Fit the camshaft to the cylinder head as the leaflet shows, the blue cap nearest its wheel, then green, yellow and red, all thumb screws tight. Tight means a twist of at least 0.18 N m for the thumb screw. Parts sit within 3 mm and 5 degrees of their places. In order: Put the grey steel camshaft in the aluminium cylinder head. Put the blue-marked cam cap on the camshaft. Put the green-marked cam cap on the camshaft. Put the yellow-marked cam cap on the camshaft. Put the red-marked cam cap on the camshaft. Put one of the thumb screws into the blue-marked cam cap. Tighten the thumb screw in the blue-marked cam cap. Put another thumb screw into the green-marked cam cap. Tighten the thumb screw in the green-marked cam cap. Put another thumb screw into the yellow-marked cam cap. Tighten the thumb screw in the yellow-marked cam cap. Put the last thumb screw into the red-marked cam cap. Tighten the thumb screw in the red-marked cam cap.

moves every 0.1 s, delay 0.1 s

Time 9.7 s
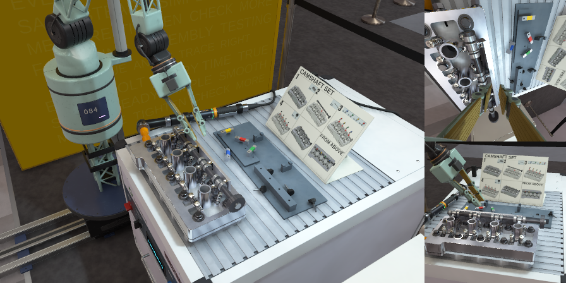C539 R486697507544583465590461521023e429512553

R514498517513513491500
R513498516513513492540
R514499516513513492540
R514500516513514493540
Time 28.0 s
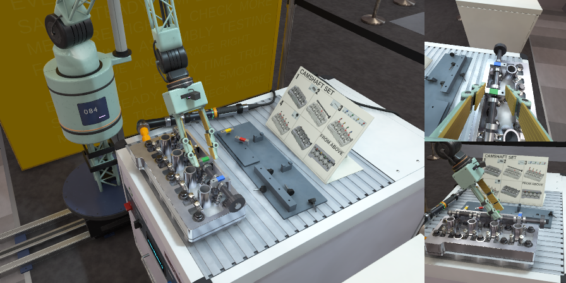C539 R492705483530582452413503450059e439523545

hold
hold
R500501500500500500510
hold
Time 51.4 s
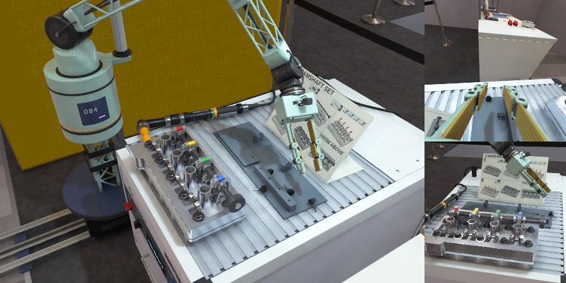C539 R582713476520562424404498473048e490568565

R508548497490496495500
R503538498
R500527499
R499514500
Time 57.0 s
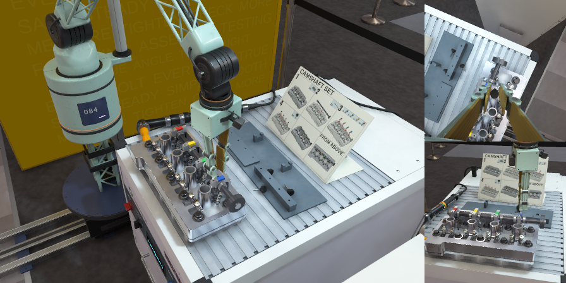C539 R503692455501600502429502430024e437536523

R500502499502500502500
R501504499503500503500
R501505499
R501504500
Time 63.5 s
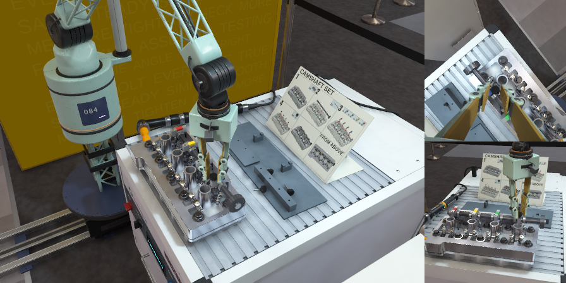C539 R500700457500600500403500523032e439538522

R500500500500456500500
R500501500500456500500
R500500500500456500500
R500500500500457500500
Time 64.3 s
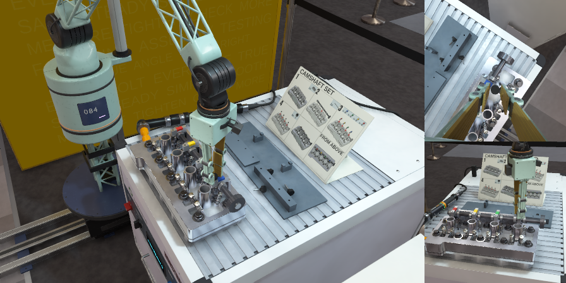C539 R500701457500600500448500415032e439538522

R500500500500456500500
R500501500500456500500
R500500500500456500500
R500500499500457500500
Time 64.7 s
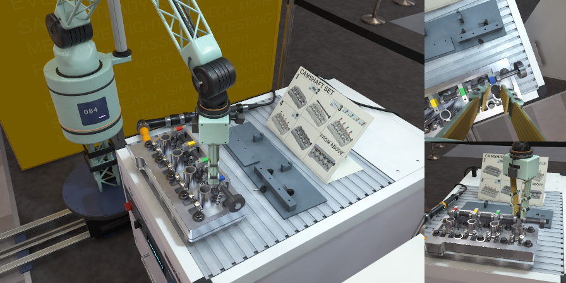C539 R500701457500600500508500400032e439538522

R500500499500457500500
R500500500500457500500
R500500500500456500500
R500500500500456500500
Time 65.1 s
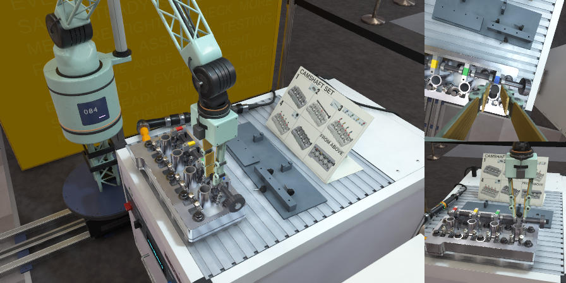C539 R500701457500600500565500424032e439539522

R500501500500460500500
R500500500500474500500
R500500500
hold
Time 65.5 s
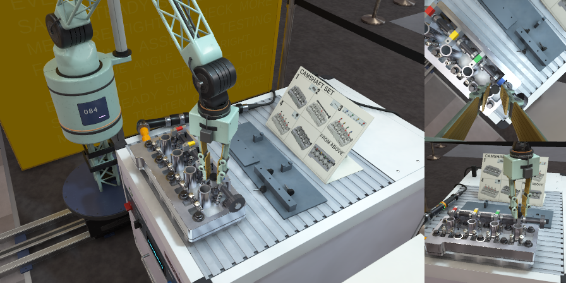C539 R500701457500600500592501461032e439539522

R500500500500501500468
hold
hold
hold
hold
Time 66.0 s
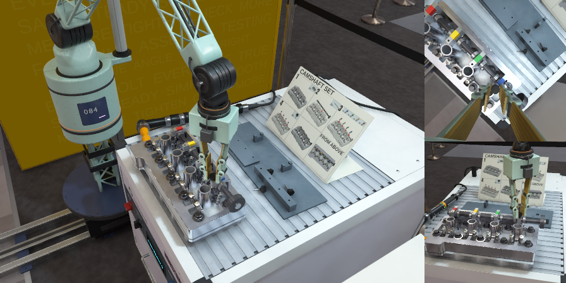C539 R500701457500600500592501461025e439539522

hold
R500500500500503499500
R500500500500517500500
R500500500500533500500
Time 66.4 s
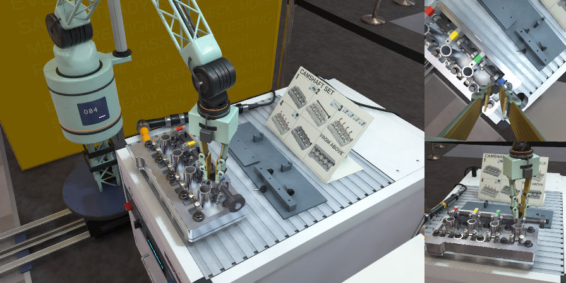C539 R500701457500600500591500458024e439539522

R501500500500542500500
R500500500500544500500
R501500500500544500500
R501500500500544500500
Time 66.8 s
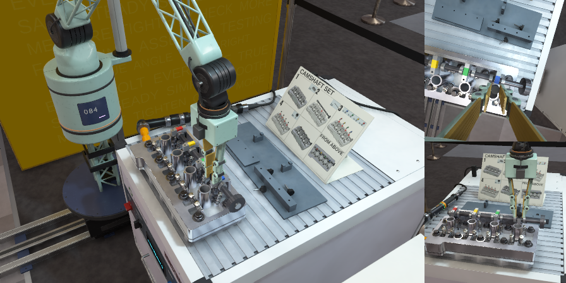C539 R500701457500600500552500415024e439539522

R501500500500543500500
R501500500499543500500
R501500500500543500500
R501500499500544500500
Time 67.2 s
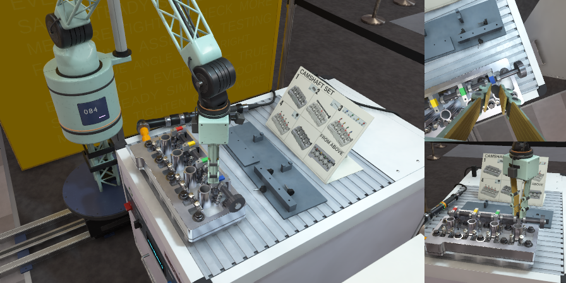C539 R500701457500600500492500400024e439539522

R501500499500544500500
R501500499499544500500
R501500499499543500500
R501500499499543500500
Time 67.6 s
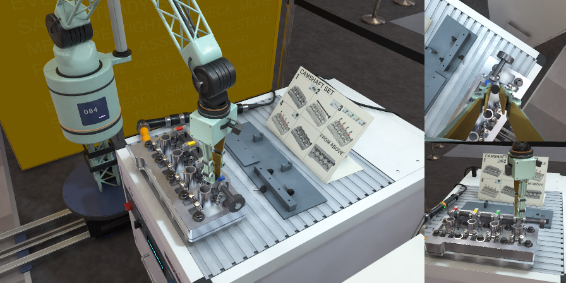C539 R500701458500600500435500424024e439539522

R501500499500543500500
R501500499500544500500
R500501499499544500500
R500501499499544500500
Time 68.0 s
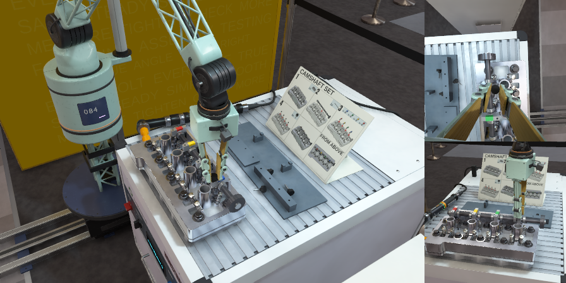C539 R500701458500600501403500477024e439539522

R500502499500543500500
R500502499500543500500
R500502499500543500500
R500503499500544500500
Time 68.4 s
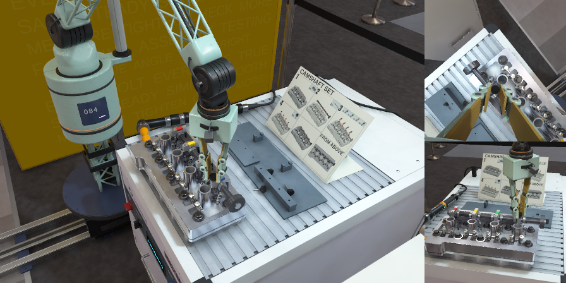C539 R500701458500600500408500538024e439539522

R500503499500544500500
R500504499500544500500
R500504499500543500500
R500504499500543500500
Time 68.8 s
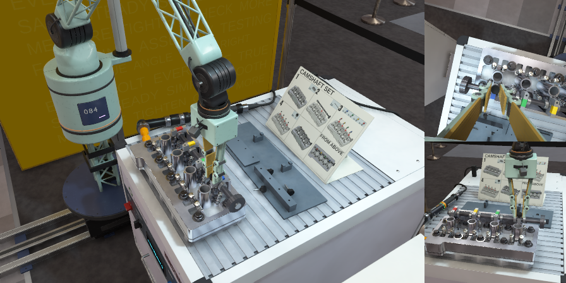C539 R500701457500600500448500585024e439539522

R500504499500543500500
R499504499500544500500
R499504499500544500500
R499504500500543501500
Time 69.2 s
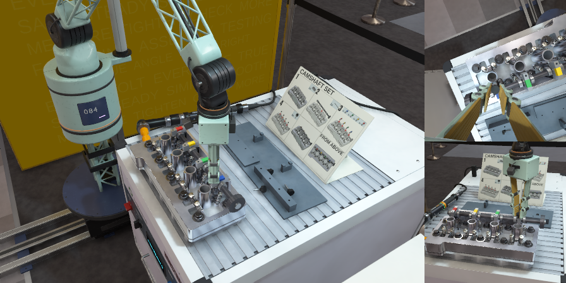C539 R500701457500600500508500600024e439539522

R500504500500543500500
R500504500500534500500
R499504500500518500500
hold
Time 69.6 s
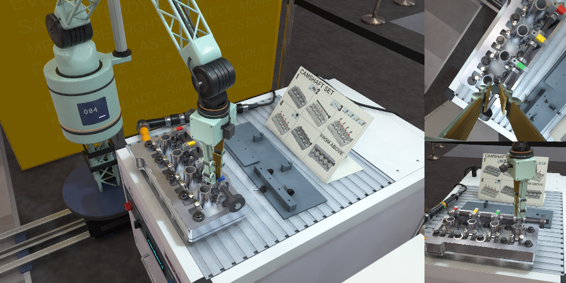C539 R500701457500600500557500582024e439539522

hold
hold
R500504500500499500510
R500504500500499500508
hold
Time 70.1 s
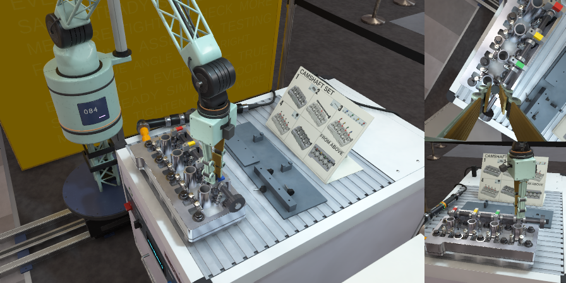C539 R500701457500600500558500581024e439539522

hold
R499500500500500500500
hold
R500500500500491500500
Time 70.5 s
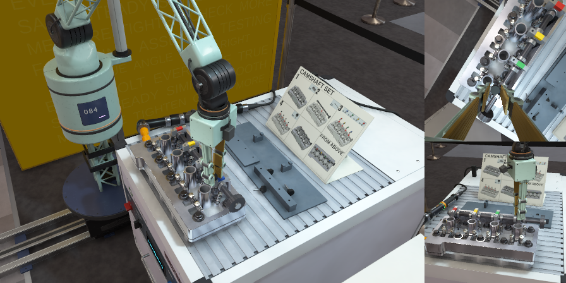C539 R500702457500600500558500581032e439539522

R500499500500474500500
R500499500500461500500
R500500500500456500500
R500500500500456500500
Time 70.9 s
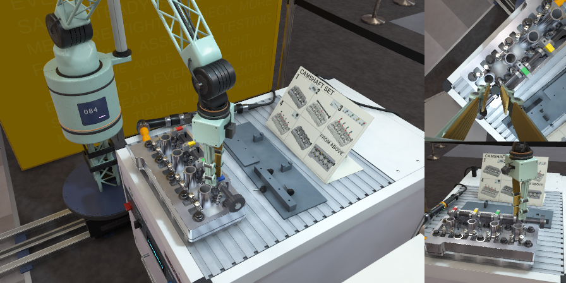C539 R500702457500600500531500595032e439539522

R500500500500456500500
R500499500500456500500
R500499500500457500500
R500500500500457500500
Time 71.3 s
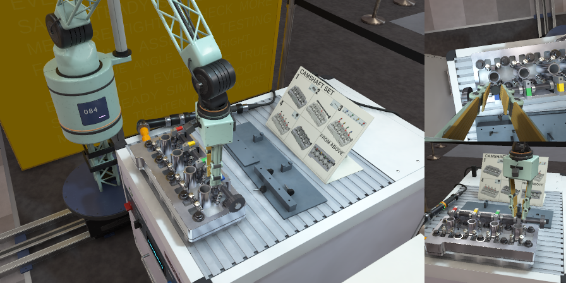C539 R500702457500600500476500597032e439539522

R500500500500457500500
R500500500500456500500
R500500500500456500500
R500500500500456500500
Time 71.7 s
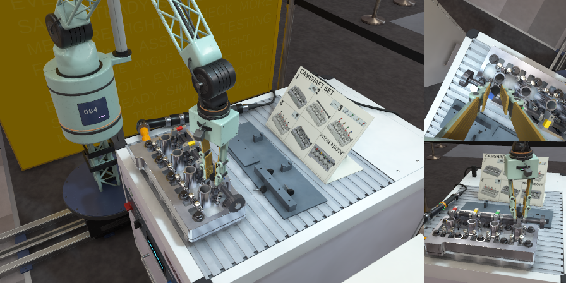C539 R500701457500600500419500558032e439539522

R500500500500457500500
R500499500500457500500
R500499500500457500500
R500500500500456500500
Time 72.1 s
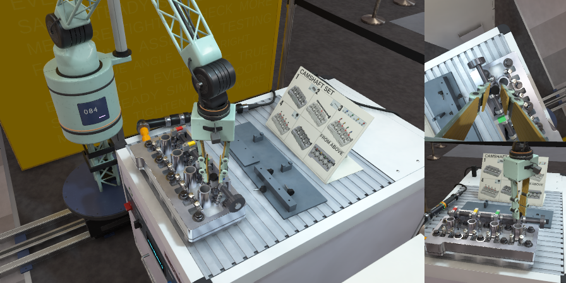C539 R500701457500600500400500500032e439539522

R500500500500456500500
R500500500500457500500
R500499500500457500500
R500499500500457500500
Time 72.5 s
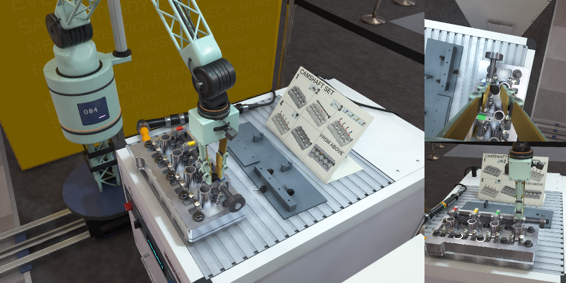C539 R500701457500600500415500447032e439539522

R500500500500457500500
R500500500500456500500
R500500500500456500500
R500500500500457500500
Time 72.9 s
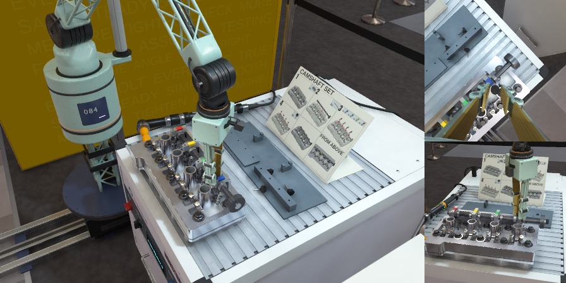C539 R500701457500600500469500405032e439539522

R500500500500457500500
R500500500500456500500
R500499500500456500500
R500499500500457500500
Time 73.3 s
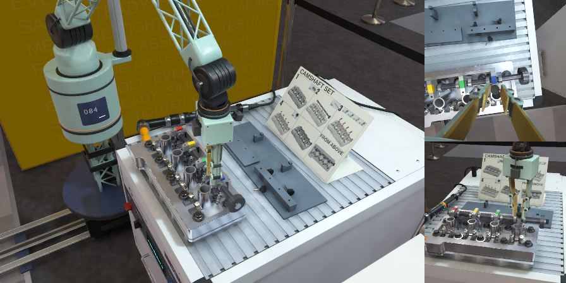C539 R500701457500600500531500405032e439539522

R500499500500457500500
R500500500500457500500
R500500500500459500500
R500500500500474500500
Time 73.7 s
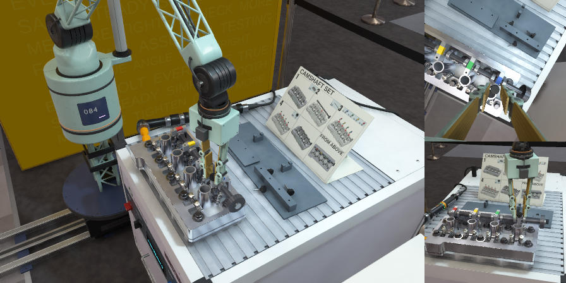C539 R500701457500600500581500441032e439539522

R500500500500490500500
hold
R500500500500501499468
hold
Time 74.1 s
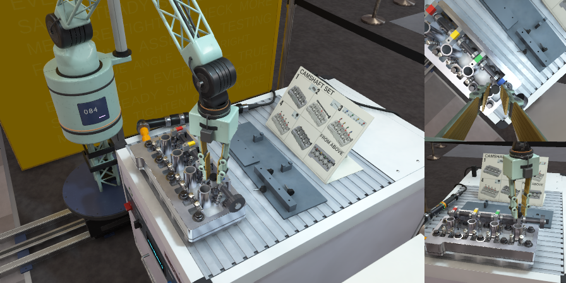C539 R500701457500600500592500462032e439539522

R500500500500500500500
R500500500
hold
hold
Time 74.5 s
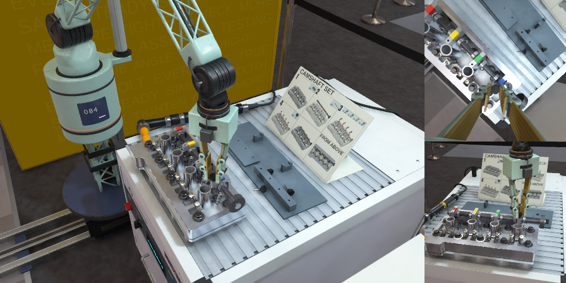C539 R500701457500600500592500462024e439538522

R500500500500503500500
R500500500500518500500
R500500500500533500500
R500500500500542500500
R500500500500544500500
